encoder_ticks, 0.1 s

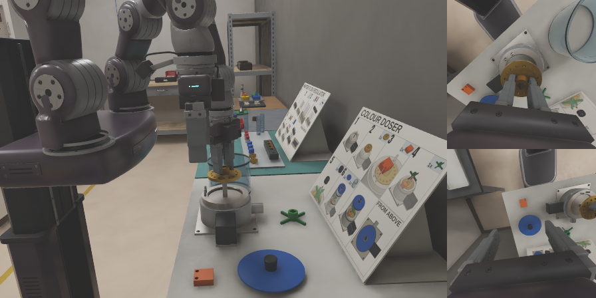R joints 15 -4 14 131 0 40 -14, 298 -252 284, -1 0 -100, 0 100 0, 94. L joints -33 29 13 121 -1 17 -13, 330 11 151, 1 0 -100, 74 68 0, 28. Torso joints 824. Base. Camera 350 -812 443, -2 96 -29, 100 1 -5
2214,1998,2212,3536,2046,2500,1884,94,1668,2373,2195,3429,2041,2237,1895,28,824,0,0,2048

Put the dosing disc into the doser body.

2214,1997,2213,3537,2046,2499,1884,94,1669,2387,2204,3423,2041,2219,1895,16,824,0,0,2048
